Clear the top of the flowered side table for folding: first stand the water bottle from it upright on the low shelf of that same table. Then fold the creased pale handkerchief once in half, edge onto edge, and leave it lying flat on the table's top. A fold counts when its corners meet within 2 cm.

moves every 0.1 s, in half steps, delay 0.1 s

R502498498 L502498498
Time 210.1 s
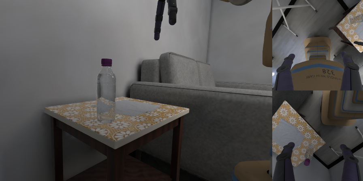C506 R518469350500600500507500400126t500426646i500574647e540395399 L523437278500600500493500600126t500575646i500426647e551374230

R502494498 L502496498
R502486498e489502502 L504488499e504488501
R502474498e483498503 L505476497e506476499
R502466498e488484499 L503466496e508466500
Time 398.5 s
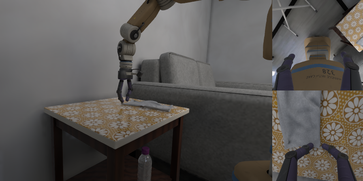C506 R490532423500600505447504415022t500480646i500519647e527420404 L523433278500600500493500600126t500575646i500426647e556368228

R502510502502500500500
hold
hold
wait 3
R502498498
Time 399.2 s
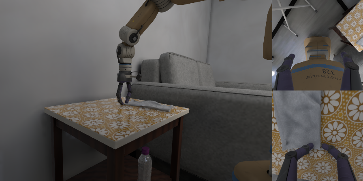C506 R490533424499600505447504415022t500480646i500519646e527421404 L523433278500600500493500600126t500575646i500426647e556368228

Ri500501500
hold
hold
Ri500501501
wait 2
Ri500492501
Ri500489500
Ri500486500
Ri500488499
Ri500495499
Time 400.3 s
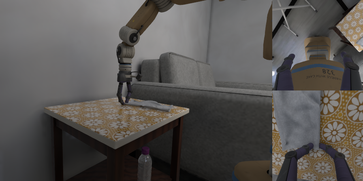C506 R490533423499600505447504415013t500480646i500510647e527421404 L523433278500600500493500600126t500575646i500426647e556368228

Ri500505500
Ri500516499
Ri500512500
Ri500510501
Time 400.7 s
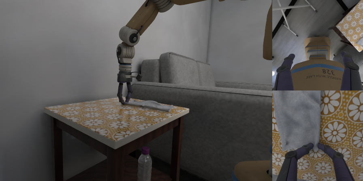C506 R490534424500600505447504415016t500481646i500513646e527421404 L523433278500600500493500600126t500575646i500426647e556368228

Rt500499500i500501501
Ri500499502
Ri500497502
Ri500496502
R502496498i500496502
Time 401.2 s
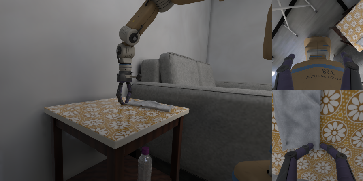C506 R490533423499600505447504415019t500480646i500515647e527421404 L523433278500600500493500600126t500575646i500426647e556368228

R504498501495500503500i500496501
R505498503490500508500i500498499
R505498503486500509500i500500497
R504496503486498509500i500504496
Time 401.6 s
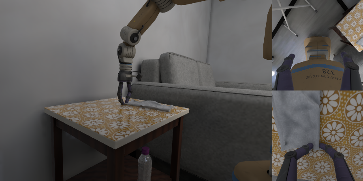C506 R490533423497600502447500415016t500480646i500512648e529421406 L523433278501600500493500600126t500575646i500426647e556368228

R504492501486498509500i500503498
R504494503486500509500i500502501
R504494501491500506500
hold
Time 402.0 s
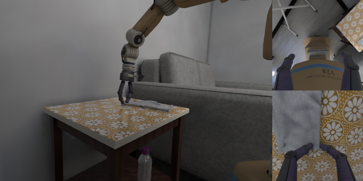C506 R490533424490599490448486416018t500480646i500515646e535422410 L523433278500600500493500600126t500575646i500426647e556368228

hold
hold
R498488498505504497500
R495480495509510494500
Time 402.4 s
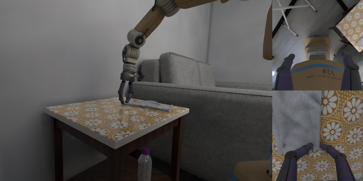C506 R490532424490599491447487416018t500480646i500514647e535422410 L523433278500600500493500600126t500575646i500426647e556368228

R491484492514516491500
R489496492519518488500
R493508492514514491500
R497514495507508495500
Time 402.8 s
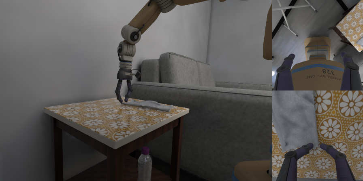C506 R488532423497600502438500422018t500480646i500514647e529421405 L523433278500600500493500600126t500575646i500426647e556368228

R502510498
hold
hold
hold
Ri500494500
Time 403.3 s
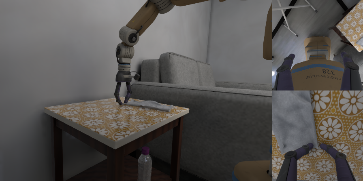C506 R488533423498600503437501423018t500480646i500514647e528422405 L523433278500600500493500600126t500575646i500426647e557368228

hold
hold
hold
hold
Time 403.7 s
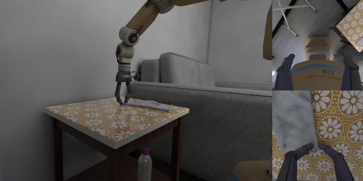C506 R488533423498600503437501423012t500480646i500508647e528422405 L523433278500600500493500600126t500575646i500426647e556368228

Ri500499500
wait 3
R502494500488500510500
R504492503477498520500
R507490506472498525500
R507492504473498523500
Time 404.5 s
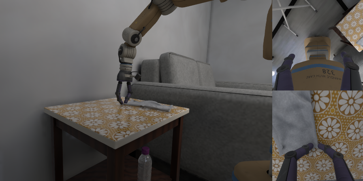C506 R488533423489599492438487423011t500480646i500508646e536423411 L523433278500600500493500600126t500575646i500426647e556368228

R504494501480500516500
R502494500
hold
hold
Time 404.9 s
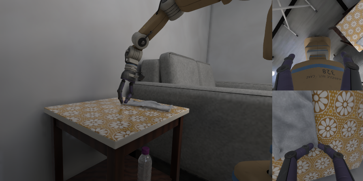C506 R488532423481596482440473425011t500480646i500508646e541425414 L523433278501600500493500600126t500575646i500426647e556368228

hold
R503484496
R503474496
R500476498
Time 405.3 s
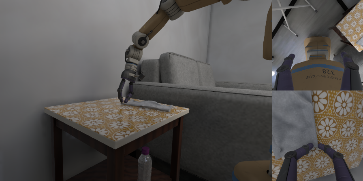C506 R488531423480596481440473425011t500480646i500508646e541425414 L523433278501600500493500600126t500575646i500426647e556368228

hold
hold
hold
R509496504507496495500t500495500i500517500
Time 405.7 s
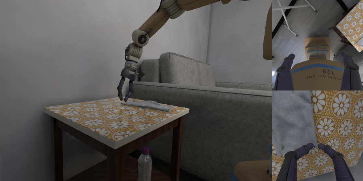C506 R488529423480596482440473425011t500480646i500508646e542423414 L523433278500600500493500600126t500575646i500426647e556368228

R516496512515490489500
R519496516519488486500t500496500
R519498518524488485500
R519504516524488485500
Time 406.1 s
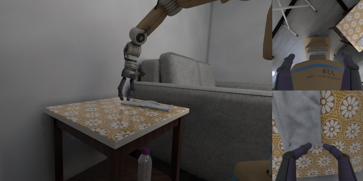C506 R492529427490599493444489418033t500475646i500524647e537420411 L523433278500600500493500600126t500575646i500426647e556368228

R518508514519490486500
R511512508512494490500
R505514503
R502508498
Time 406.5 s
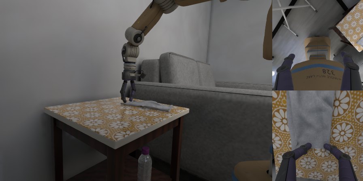C506 R494533429498600502448500415033t500475646i500525647e532421408 L523433278500600500493500600126t500575646i500426647e556368228

hold
R502496498
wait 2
R502498498
hold
R502498498
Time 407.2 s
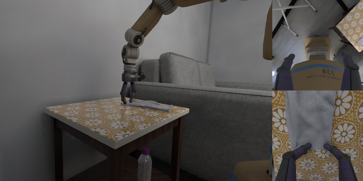C506 R494534429497600502448500415033t500475646i500525646e532422408 L523433278500600500493500600126t500575646i500426647e556368228

R502500498
hold
R502498498
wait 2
Rt500512500i500489500
R504498501
R505500503t500511500i500489500
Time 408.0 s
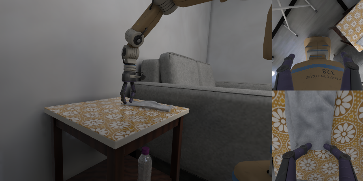C506 R494533429497600502448500415023t500481646i500520646e532422408 L523433278500600500493500600126t500575646i500426647e556368228

R505500505t500508497i500487496
R505498503t500517492i500475488
R505498503t500520490i500471484
R505496503t500515493i500480489
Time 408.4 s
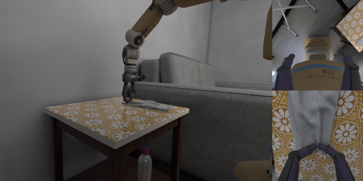C506 R495534430498600502448500415000t500491644i500507643e532422408 L523433278501600500493500600126t500575646i500426647e556368228

R505496505t500513494i500482491
R505498505t500511495i500484493
R505498505t500509496i500486494
Rt500508497i500488495
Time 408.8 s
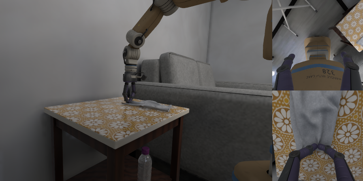C506 R495534432497600502448500415000t500492644i500507644e533422409 L523433278500600500493500600126t500575646i500426647e556368228

R504500501t500507497i500490496
Rt500506498i500491497
Rt500505498i500492497
Rt500504499i500494498
Rt500503499i500495498
Ri500496499
R500496498507500497500t500502500i500497500
R501496496519500490500t500501500
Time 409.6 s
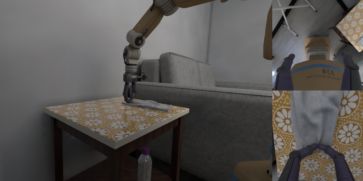C506 R496534432498600502447501415000t500492644i500508644e532422408 L523433278500600500493500600126t500575646i500426647e556368228

R499498494526502483500i500498500
R499496494528502481500t500501500i500499500
R501496494530502482500
R501496494530500482500t500500501i500501500
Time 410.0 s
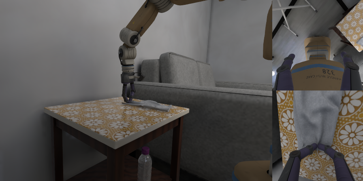C506 R495534432507598518448519417000t500492645i500508645e525422402 L523433278500600500493500600126t500575646i500426647e556368228

R499494494530500482500i500501501
R499494494528502483500e446528434
R501494494521502488500i500501501e457520440
R501494496511500494500
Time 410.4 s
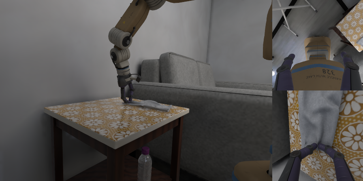C506 R495533431521590539451544425001t500491646i500509646e512425387 L523433278500600500493500600126t500575646i500426647e556368228

hold
hold
hold
R502488500493500503500t500499500i500502500
